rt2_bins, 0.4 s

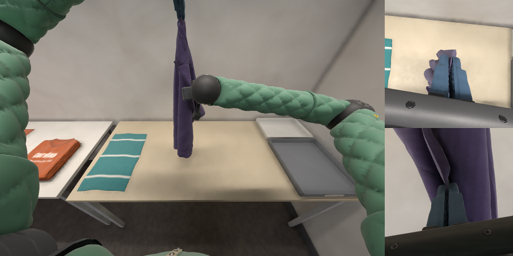R 685 88 554, 82 32 -49, -37 93 -1, 3. L 748 134 827, 57 0 -82, -1 -100 0, 4. Base. Camera 150 13 822, 75 10 -66, 13 -99 0

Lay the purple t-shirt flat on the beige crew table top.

0 133 102 144 111 126 135 254 129 136 119 125 125 112 250 128 128 128
